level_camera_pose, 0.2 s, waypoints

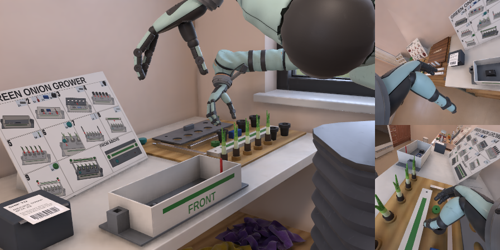R 106 326 1347, 34 90 -29, -83 14 -54, 52, tips 13 7 105, 21 71 105, 6 71 106. L -28 86 703, 0 100 0, 100 0 3, 81, tips 13 10 103, 18 -89 104, 3 -90 105. Base. Camera 421, -1 25 97, 100 5 0
R526582587534590471417514446052t500500500i500500500m500500500 L493522426500600500600500503081t500500500i500500500m500500500 B500500500

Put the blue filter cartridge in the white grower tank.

R530583594524595479420507441052
